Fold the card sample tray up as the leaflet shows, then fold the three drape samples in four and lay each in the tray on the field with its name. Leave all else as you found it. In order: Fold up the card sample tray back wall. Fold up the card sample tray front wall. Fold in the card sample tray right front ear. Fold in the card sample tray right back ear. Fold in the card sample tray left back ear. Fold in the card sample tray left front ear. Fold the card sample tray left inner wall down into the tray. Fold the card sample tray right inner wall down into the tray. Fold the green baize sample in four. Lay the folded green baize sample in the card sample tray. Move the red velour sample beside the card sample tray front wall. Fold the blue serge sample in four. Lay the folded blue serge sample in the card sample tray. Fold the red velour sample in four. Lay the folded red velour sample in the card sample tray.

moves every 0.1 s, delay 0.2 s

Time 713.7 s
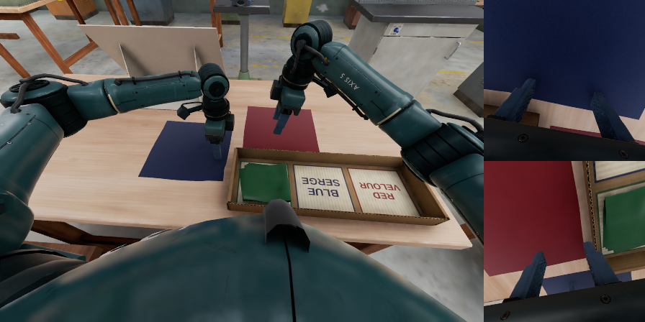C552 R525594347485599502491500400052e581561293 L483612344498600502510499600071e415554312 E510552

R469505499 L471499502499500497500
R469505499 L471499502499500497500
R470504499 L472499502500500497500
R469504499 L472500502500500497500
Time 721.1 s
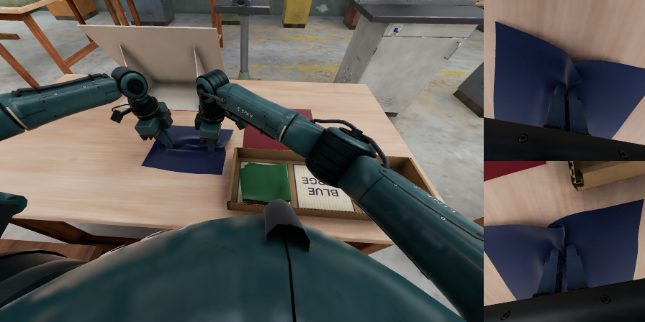C552 R475616344486599502492501400008e540564295 L442614347514599501509498600002e385552291 E510552

hold
L499504501499500501507
R502505501
hold
L498504500
hold
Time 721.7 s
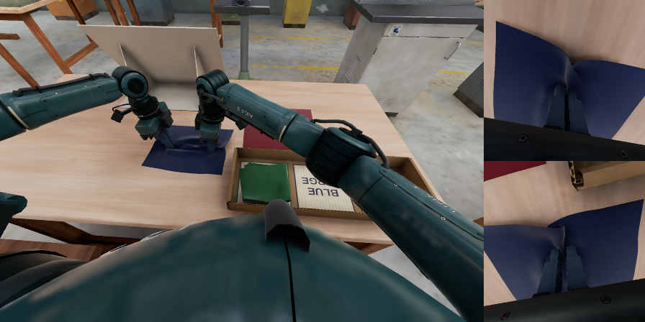C552 R475616344486599502492501400008e540564295 L442614347513599500509499600003e386552291 E510552

hold
R502502501499501499497 L498503500500500500505
R502500501499501498500 L498501500
R502499501 L498499500
R502497501500501499497 L499496500
R502491501 L499491500
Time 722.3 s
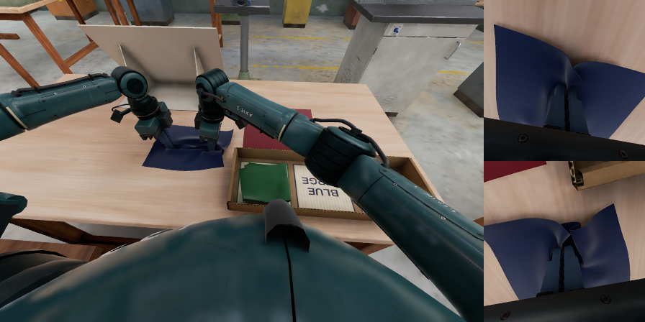C552 R476616343486599501491500400003e540564294 L442614347514599500509498600002e385552290 E510552

R502486501500500500500 L498487500
R502485501500500500505 L497485500
R502485501 L497485500
R502484500 L497484501
